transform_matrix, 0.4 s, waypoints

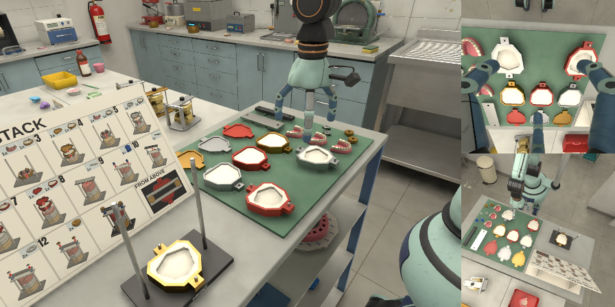R 338 35 173, 0 1 -100, 46 89 1, 124, tips 0 -70 147, 61 35 147, -60 35 146. Base. Camera 49 588 476, 59 -61 -53, -74 -67 -5
matrix: -0.889 0.458 0.001 0.338 0.458 0.889 0.007 0.035 0.003 0.007 -1.000 0.173; gripper: 0.124; thumb: 0.000 -0.070 0.147; index: 0.061 0.035 0.147; middle: -0.060 0.035 0.146
base: 0.000 0.000 0.000

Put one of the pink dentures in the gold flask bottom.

matrix: -0.898 0.439 0.004 0.359 0.439 0.898 -0.001 -0.103 -0.004 0.001 -1.000 0.120
